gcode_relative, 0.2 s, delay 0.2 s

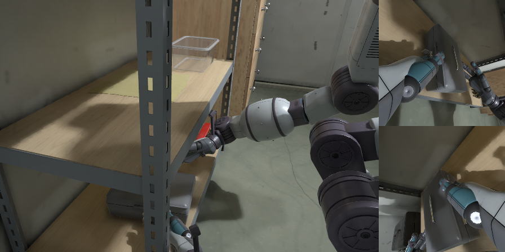R 564 -223 202, -8 99 -6, 87 4 -49, 32, tips 72 128 92, 37 174 124, 7 187 128. L 479 -69 175, -21 -97 -12, -90 14 41, 34, tips 72 -128 92, 40 -175 122, 6 -190 125. Camera 359 517 757, 22 -86 -45, -96 -27 4

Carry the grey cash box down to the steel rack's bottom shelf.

T1 G91 G1 X-7.4 Y-11.4 Z3.7 A-1.5 B-0.1 C-1.6 S13.7
T1 M100 (index) 1.2 4.5 -4.5
T1 M100 (middle) -0.7 -3.3 1.8
T2 G91 G1 X-10.3 Y11.6 Z3.2 A0.3 B0.2 C0.8 S30.9
T2 M100 (index) -0.6 -0.9 0.1
